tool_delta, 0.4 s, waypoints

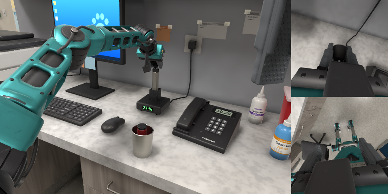R 125 45 126, 0 100 0, 30 0 -95, 94. L 51 216 886, 28 64 71, 93 0 -37, 32. Camera 423, 1 39 92, 100 -2 0

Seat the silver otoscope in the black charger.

R500501500 L490500507500500500470
